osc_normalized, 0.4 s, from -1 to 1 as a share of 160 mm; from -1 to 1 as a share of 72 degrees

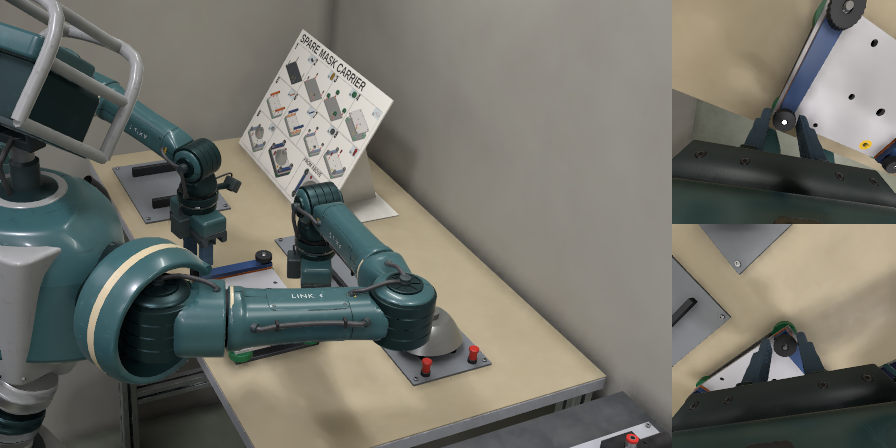R 431 -161 58, 1 0 -100, -72 -69 0, 36. L 392 74 57, 0 0 -100, -18 -98 0, 36. Base. Camera -585 -1004 1002, 68 54 -50, 65 -76 6

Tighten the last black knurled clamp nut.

[0.000, 0.000, 0.000, -0.001, 0.001, 0.703, 0.35, -0.002, 0.000, -0.004, 0.001, -0.005, 0.693, 0.35, 0.000, 0.000, 0.000]
